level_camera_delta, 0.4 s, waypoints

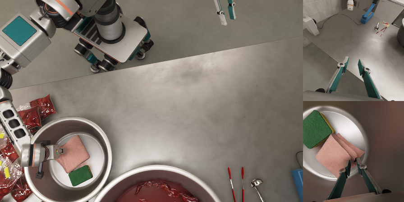R -431 1181 63, 3 99 11, -99 4 -11, 22. L 325 916 601, 40 74 -54, -80 0 -60, 36. Camera 1219, 0 97 25, 100 0 0

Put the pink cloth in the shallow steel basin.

R510501501500500505485 L500500500500500500500
